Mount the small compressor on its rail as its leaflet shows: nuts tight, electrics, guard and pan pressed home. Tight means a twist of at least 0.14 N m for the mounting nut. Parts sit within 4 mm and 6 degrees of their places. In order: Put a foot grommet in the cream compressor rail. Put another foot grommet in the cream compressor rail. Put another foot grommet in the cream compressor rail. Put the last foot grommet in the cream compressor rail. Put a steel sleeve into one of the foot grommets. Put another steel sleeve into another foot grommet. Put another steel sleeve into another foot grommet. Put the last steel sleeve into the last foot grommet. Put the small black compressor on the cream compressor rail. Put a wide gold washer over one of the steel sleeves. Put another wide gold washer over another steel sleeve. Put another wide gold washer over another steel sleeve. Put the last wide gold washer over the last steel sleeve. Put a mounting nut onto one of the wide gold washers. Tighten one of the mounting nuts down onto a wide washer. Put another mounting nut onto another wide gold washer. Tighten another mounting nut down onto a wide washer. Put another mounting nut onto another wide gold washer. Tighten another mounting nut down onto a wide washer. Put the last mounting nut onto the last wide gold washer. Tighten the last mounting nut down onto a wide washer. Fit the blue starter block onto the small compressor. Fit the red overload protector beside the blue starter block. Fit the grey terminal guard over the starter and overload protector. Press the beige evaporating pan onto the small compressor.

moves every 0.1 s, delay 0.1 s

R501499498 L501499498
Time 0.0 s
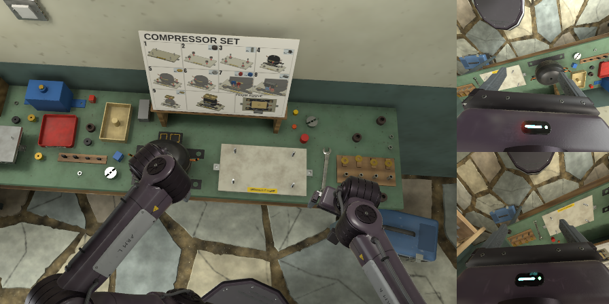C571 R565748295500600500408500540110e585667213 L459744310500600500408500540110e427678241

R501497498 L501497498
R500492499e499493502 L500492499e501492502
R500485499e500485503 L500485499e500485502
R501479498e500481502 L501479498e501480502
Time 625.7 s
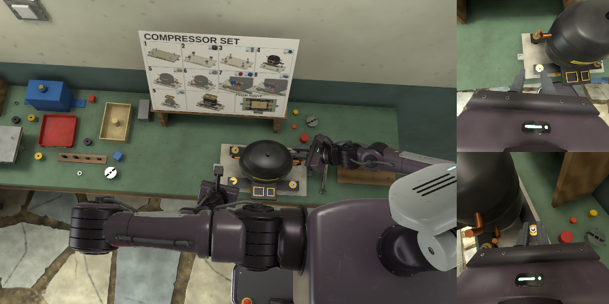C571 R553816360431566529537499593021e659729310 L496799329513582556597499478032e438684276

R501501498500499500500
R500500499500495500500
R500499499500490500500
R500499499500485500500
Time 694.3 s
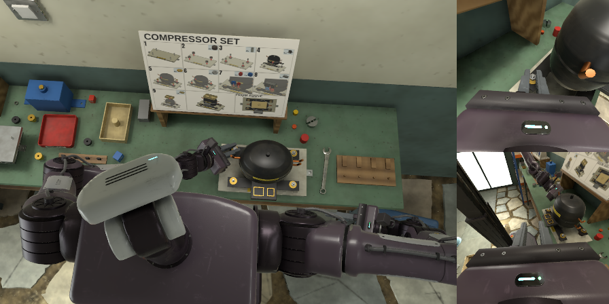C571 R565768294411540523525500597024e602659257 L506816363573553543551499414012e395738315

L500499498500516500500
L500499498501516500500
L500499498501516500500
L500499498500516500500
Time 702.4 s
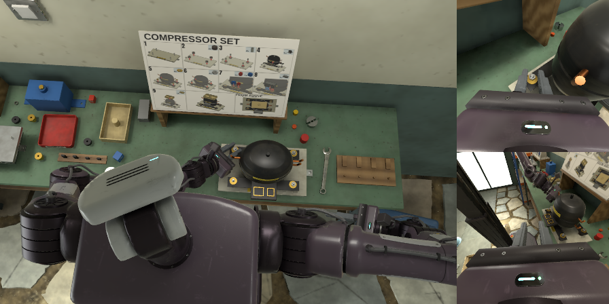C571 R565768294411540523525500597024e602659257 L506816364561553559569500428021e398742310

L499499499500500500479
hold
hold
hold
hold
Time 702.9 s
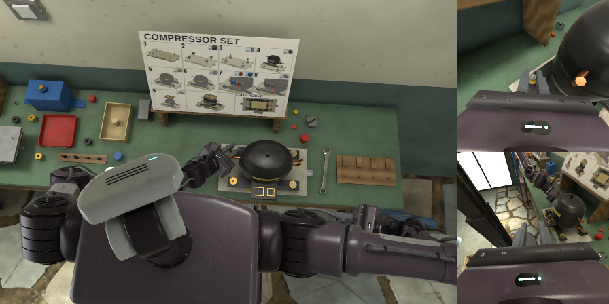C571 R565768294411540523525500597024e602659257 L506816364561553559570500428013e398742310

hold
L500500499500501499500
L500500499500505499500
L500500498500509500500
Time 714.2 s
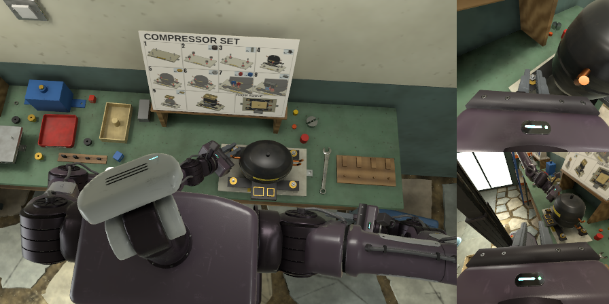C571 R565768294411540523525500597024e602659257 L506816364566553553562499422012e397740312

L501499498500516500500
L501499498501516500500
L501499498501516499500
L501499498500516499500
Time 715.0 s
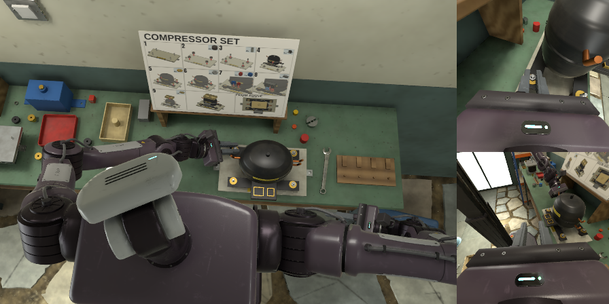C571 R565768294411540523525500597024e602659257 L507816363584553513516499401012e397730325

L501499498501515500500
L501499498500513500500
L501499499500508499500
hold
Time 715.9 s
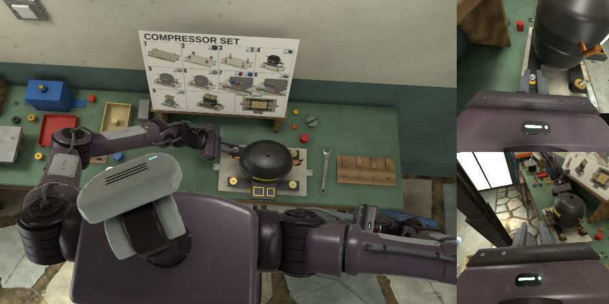C571 R565768294411540523525500597024e602659257 L507816362585553497497500400012e402727330

hold
hold
L498500500500497500500
L498500500500493500500
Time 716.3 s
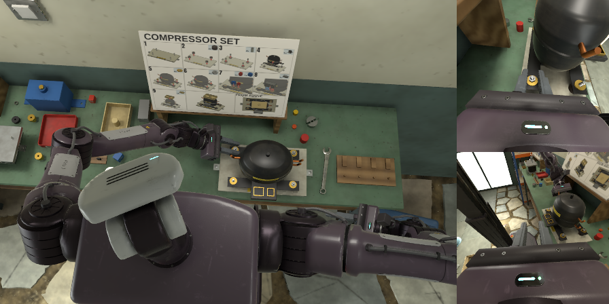C571 R565768294411540523525500597024e602659257 L508816362585553497497500400021e402727330

L498500500500489500500
L498499501500486500500
L499499500500484500500
L499499500500483499500
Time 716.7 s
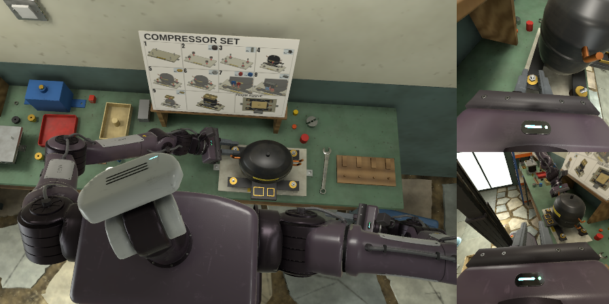C571 R565768294411540523525500597024e602659257 L507816363584553512515499401021e398729326

L499499500501483499500
L498499501501483500500
L499499501500484500500
L499499500500484500500
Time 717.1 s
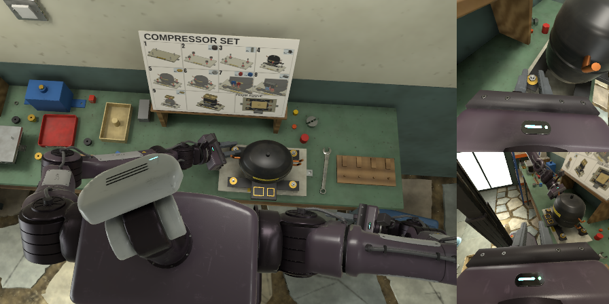C571 R565768294411540523525500597024e602659257 L507816363577553536543499410021e395735317

L499499500500483500500
L499500499500483500500
L498500499500485500500
L498499500500488500500
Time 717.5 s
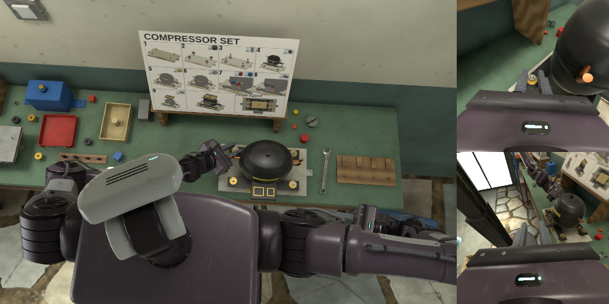C571 R565768294411540523525500597024e602659257 L507817364565553554564499423021e397741311

L499499500501492500500
L499500499501496500500
hold
hold
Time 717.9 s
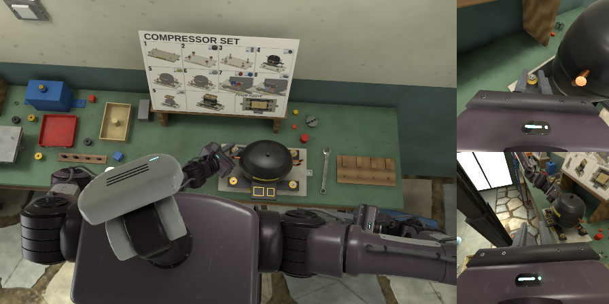C571 R565768294411540523525500597024e602659257 L506817364561553559570500428021e399742309

L499499499500500500479
hold
hold
hold
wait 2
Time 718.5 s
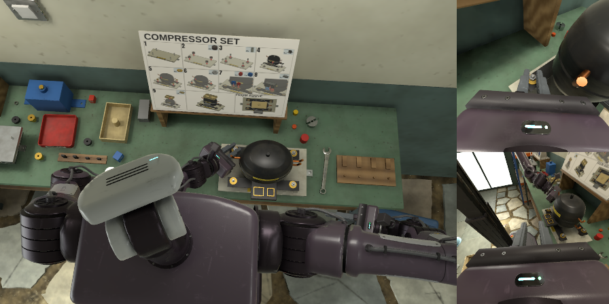C571 R565768294411540523525500597024e602659257 L506817364561553559570500428013e399742309

hold
hold
L500499498500503499500
L500499498500507499500
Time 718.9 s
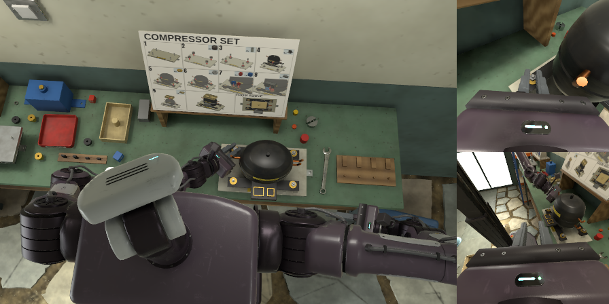C571 R565768294411540523525500597024e602659257 L506817364561553559569500428012e399742309

L501499498500511500500
L501499498500515500500
L501499498500516500500
L501499498500516500500
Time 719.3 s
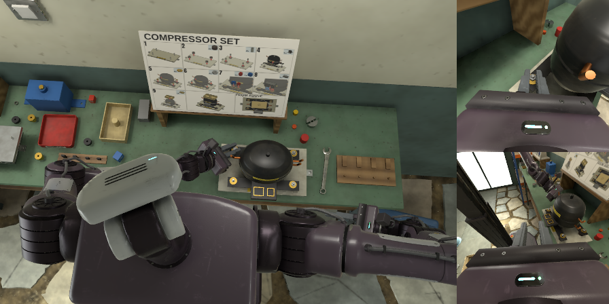C571 R565768294411540523525500597024e602659257 L507817364573553544552500414012e395738315

L501499498500516500500
L501499498500516500500
L501499498500516499500
L501499498500516499500
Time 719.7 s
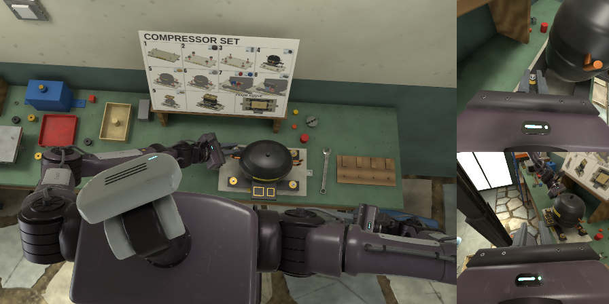C571 R565768294411540523525500597024e602659257 L507817363581553526532499405012e395734320

L501499498501516500500
L501499498501516500500
L501499498500515500500
L500499498501512500500
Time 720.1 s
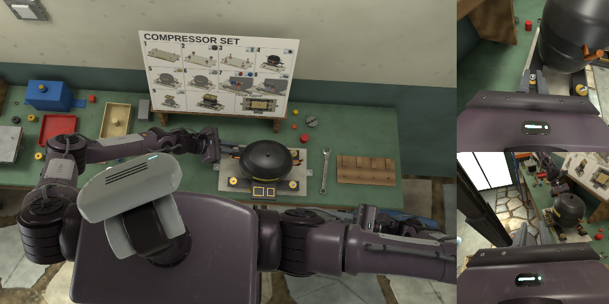C571 R565768294411540523525500597024e602659257 L507817363585553503504499400012e400728328

L500499499501508500500
hold
hold
L500499499500500499500
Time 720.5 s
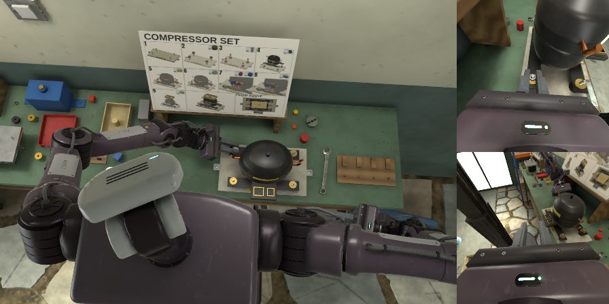C571 R565768294411540523525500597024e602659257 L507817362585553497497500400012e402727329

hold
hold
L500499499500500500514
L500499499500500500509
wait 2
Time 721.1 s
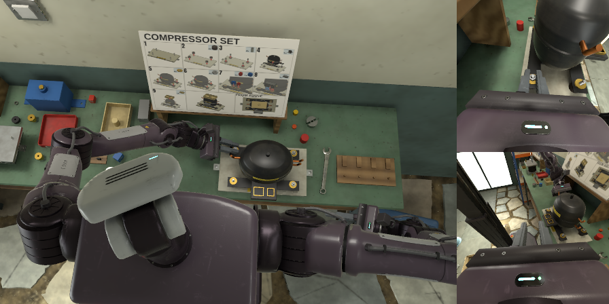C571 R565768294411540523525500597024e602659257 L507817362585553497497499400012e402727330

hold
hold
L499499500500497500500
L498499500500493500500
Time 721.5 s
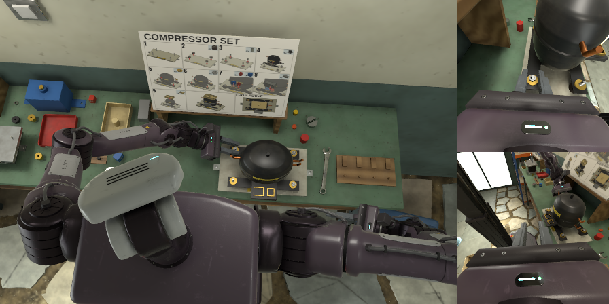C571 R565768294411540523525500597024e602659257 L508816363585553498498499400021e402727329

L498500499501489500500
L498499500501486500500
L499499500500484500500
L499499500500483500500
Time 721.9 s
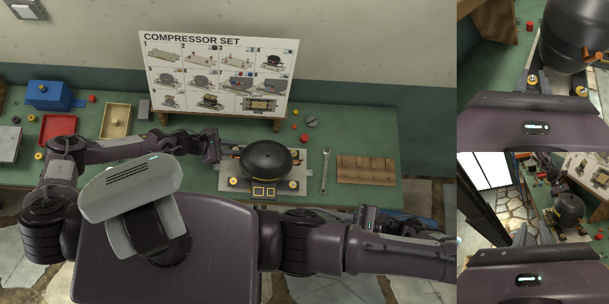C571 R565768294411540523525500597024e602659257 L507816363584553513515500401021e398730326

L499499500500484499500
L498500501500484499500
L499499501500483500500
L499499500500483500500
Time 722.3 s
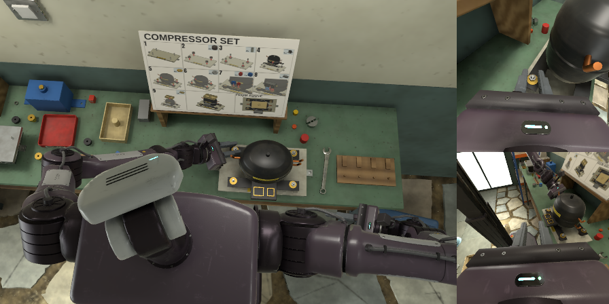C571 R565768294411540523525500597024e602659257 L507817363577553536543499410021e395736317

L499499500501484500500
L499500499501484500500
L498499500500485500500
L498499500500487500500
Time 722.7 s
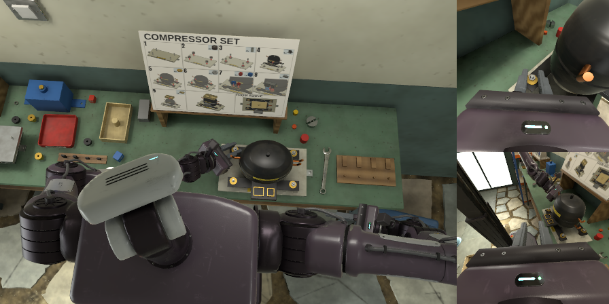C571 R565768294411540523525500597024e602659257 L507817363567553552561499421021e396740312

L498499499500491500500
L498500498500496500500
hold
hold
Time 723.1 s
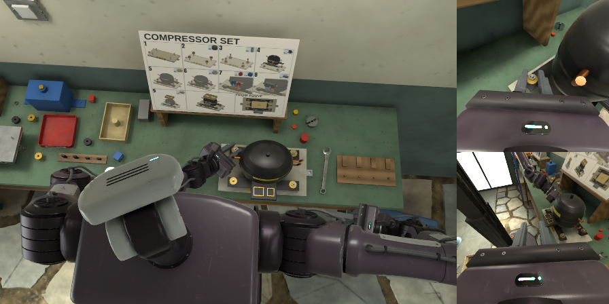C571 R565768294411540523525500597024e602659257 L506817364561553559570499428021e398742309

L500499499500500500479
hold
hold
hold
hold
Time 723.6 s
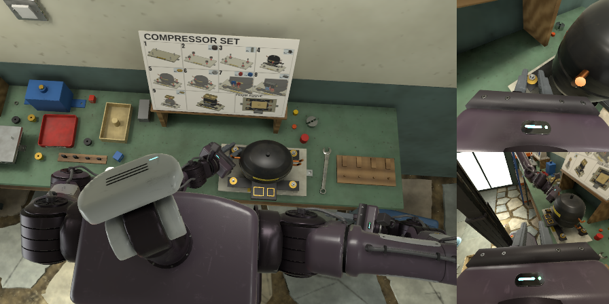C571 R565768294411540523525500597024e602659257 L506817364561553559570500429014e399742309

hold
L500499498500503500500
L500499498500507499500
L500499498500512499500
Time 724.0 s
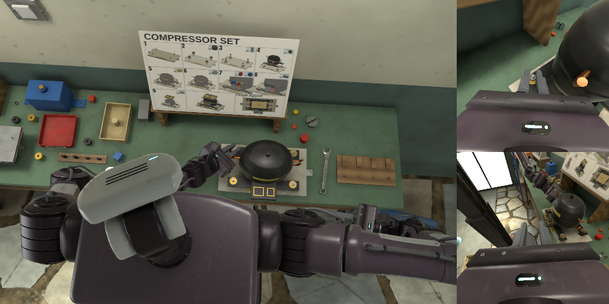C571 R565768294411540523525500597024e602659257 L506817364562553558569500427012e398742309

L500499498501515500500
L500499498501516500500
L500499498500516500500
L500499498500516500500
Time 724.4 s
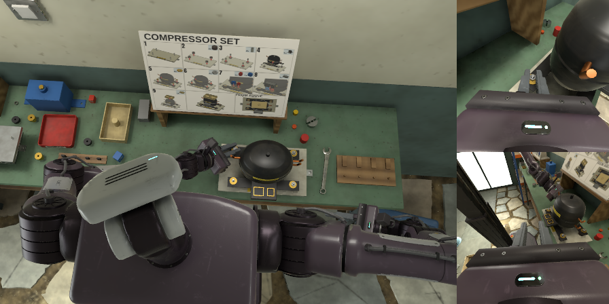C571 R565768294411540523525500597024e602659257 L507817363574553541549499413012e395736316

L500499498500516500500
L501499498500516500500
L501499498500516500500
L501500498500516500500
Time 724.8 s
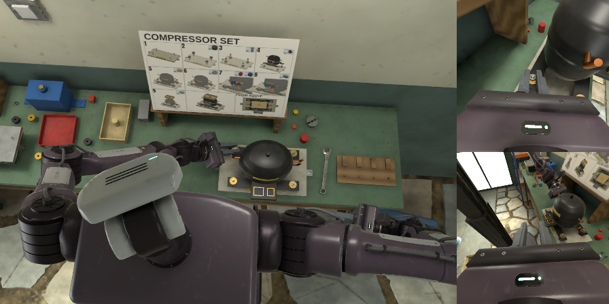C571 R565768294411540523525500597024e602659257 L507817363582553523528499404012e396733321

L501500498500515500500
L500499498500514500500
L500499498500512500500
L500499498500508500500
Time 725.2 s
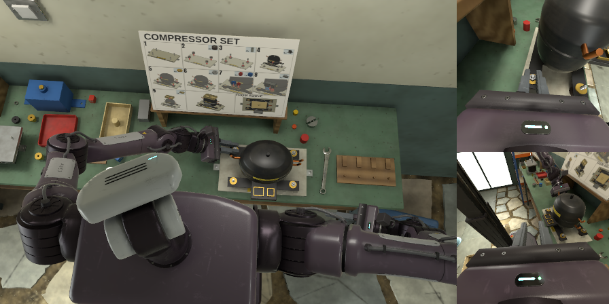C571 R565768294411540523525500597024e602659257 L507817363585553501502499400012e401728329

L500499499
hold
L500499499500500500500
hold
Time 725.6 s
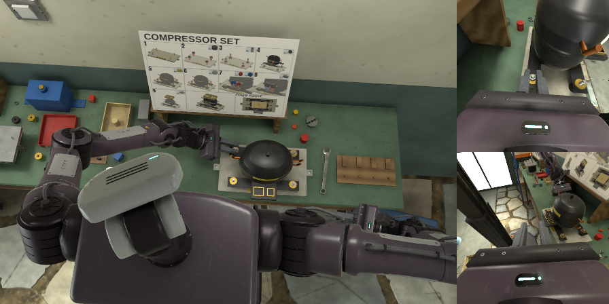C571 R565768294411540523525500597024e602659257 L507817362585553497497499400012e402727329

L500499499500500500514
L500499499500500500509
hold
hold
hold
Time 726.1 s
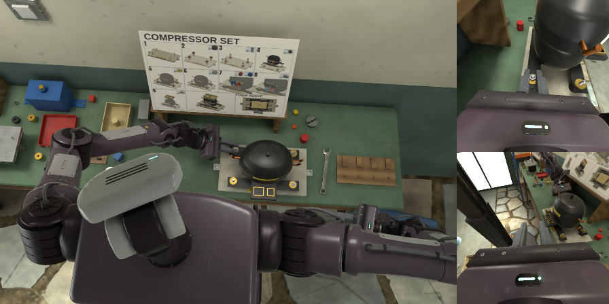C571 R565768294411540523525500597024e602659257 L507816362585553497496499400023e402727329

hold
L498500500500497500500
L498500500500493500500
L498500499501489500500
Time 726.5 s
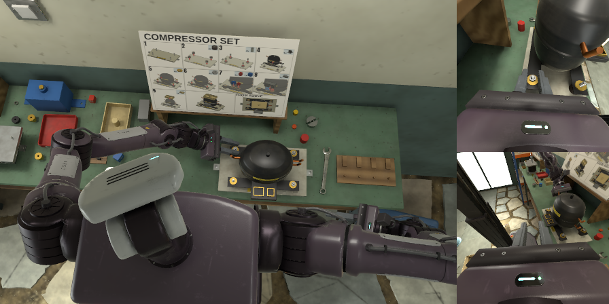C571 R565768294411540523525500597024e602659257 L507817363585553501502499400021e401728328

L499499500501486500500
L499499500500484499500
L499499500500483499500
L499499500500483500500
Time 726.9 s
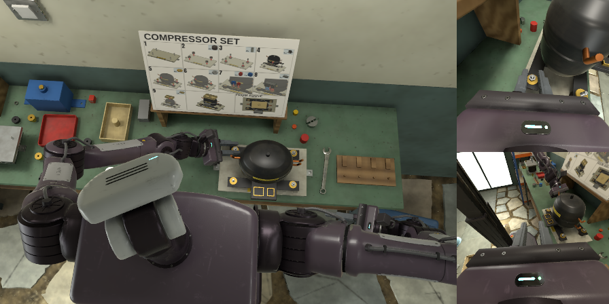C571 R565768294411540523525500597024e602659257 L507817363582552521525499403021e396732322

L498499501500484500500
L498499501500484500500
L499499500500484500500
L499499500500483500500
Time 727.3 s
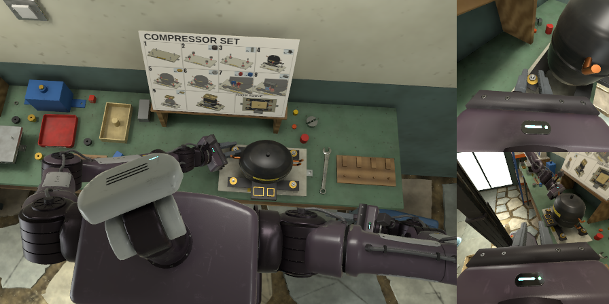C571 R565768294411540523525500597024e602659257 L507817364574553541548499412021e395737316

L499500499501483500500
L498499499501485500500
L498499500500488500500
L499499500500491500500
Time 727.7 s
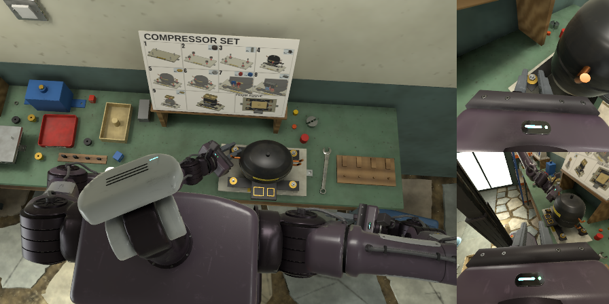C571 R565768294411540523525500597024e602659257 L506816364563553556567499426021e398742310

L499500499
hold
hold
L499499499500500500479
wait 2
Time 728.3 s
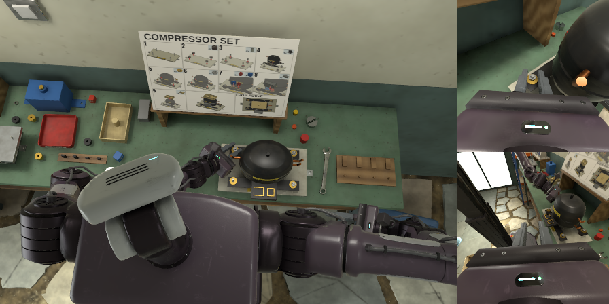C571 R565768294411540523525500597024e602659257 L506817364561553559570500428021e399742309

hold
hold
hold
hold
hold
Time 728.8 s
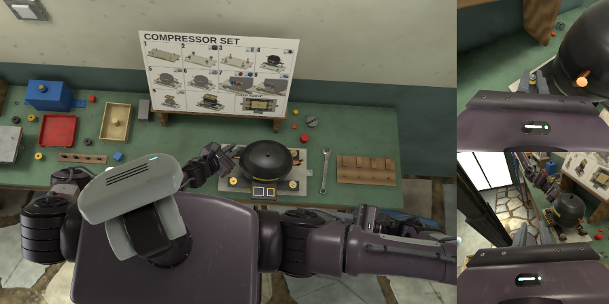C571 R565768294411540523525500597024e602659257 L506817364561553559570500428012e399742309

L500499498500503499500
L500499498500507499500
L500499498500511500500
L501499498500515500500
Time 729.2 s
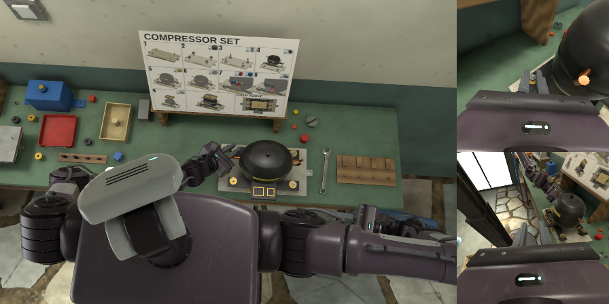C571 R565768294411540523525500597024e602659257 L506817364565553554564500423012e397740311

L501499498500516500500
L501500498500516500500
L501500498500516499500
L501500498500516500500
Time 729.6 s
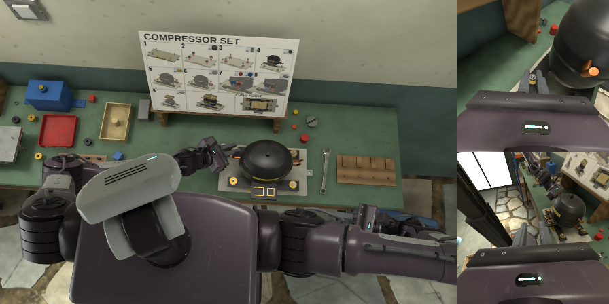C571 R565768294411540523525500597024e602659257 L507817363577553536543499410012e395735318

L501500498500516500500
L501500498500516500500
L501500498501516500500
L500500498501516500500
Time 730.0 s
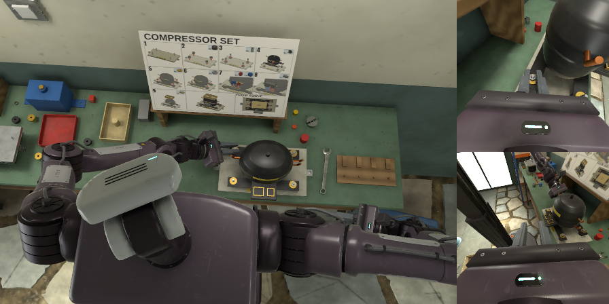C571 R565768294411540523525500597024e602659257 L507817363583553516519499402012e397730324

L500500498500515500500
L500500498500512500500
L500500499500508500500
hold
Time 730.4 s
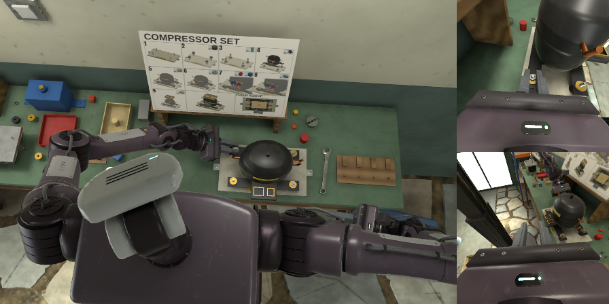C571 R565768294411540523525500597024e602659257 L507817363585553498498499400012e402727329

hold
L500500499500499500515
L500500499500500500509
hold
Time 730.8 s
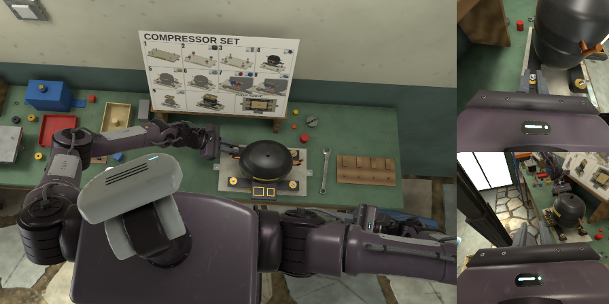C571 R565768294411540523525500597024e602659257 L507817362585553497497499400012e402727329

hold
hold
hold
L499499500501499500500
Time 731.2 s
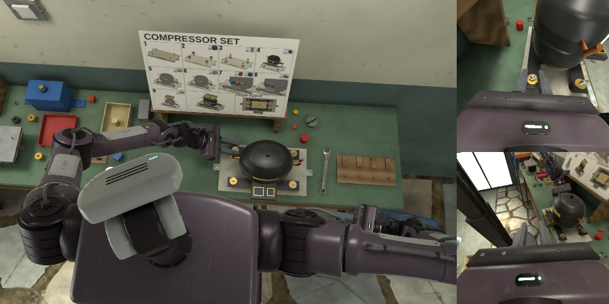C571 R565768294411540523525500597024e602659257 L507817362585553496496499400021e403727329

L498499500501495500500
L498499499500491500500
L499499499500487500500
L500499500500484499500
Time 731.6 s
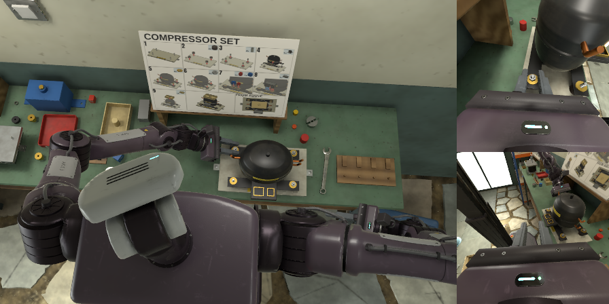C571 R565768294411540523525500597024e602659257 L507817363585553505506500400021e399729326

L499499500500484499500
L498499501500484500500
L499499501500483500500
L499500500501483500500
